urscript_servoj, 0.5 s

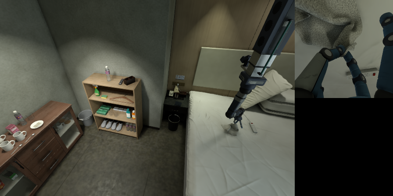R joints 52 -18 106 -1 -81 6, 137 -175 115, 8 -10 -99, 53 -84 12, 0, tips 0 -7 149, 90 0 145, -1 8 148, -101 0 140. Torso joints 474. Base. Camera -1359 845 1529, 79 13 -60, 16 -99 0
servoj([0.9114, -0.3161, 1.8482, -0.0099, -1.4068, 0.1050])
rq_move(255)
set_thumb([0.000, -0.007, 0.149])
set_index([0.090, 0.000, 0.145])
set_middle([-0.001, 0.008, 0.148])
set_ring([-0.101, 0.000, 0.140])
set_torso([0.474])
set_base([0.000, 0.000, 0.0000])

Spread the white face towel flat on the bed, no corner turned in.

servoj([0.9245, -0.3304, 1.8667, -0.0335, -1.4121, 0.0980])
set_thumb([0.000, 0.026, 0.125])
set_middle([0.000, -0.033, 0.113])
set_ring([-0.101, 0.000, 0.139])
